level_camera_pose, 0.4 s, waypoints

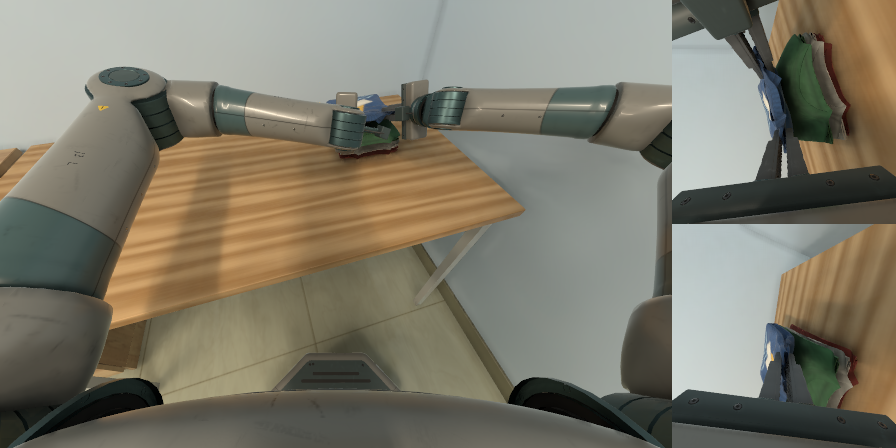R 156 332 694, -30 43 85, 14 90 -41, 10. L 30 331 652, 4 40 92, -2 92 -40, 9. Base. Head 0 52. Camera 440, 0 79 62, 100 0 0
R539583424470543585514590459010 L507583413504540592498592460009 B500500500 E500500

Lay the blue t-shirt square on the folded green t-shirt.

R540589420470539587513592463005 L508589409505535593499593465004
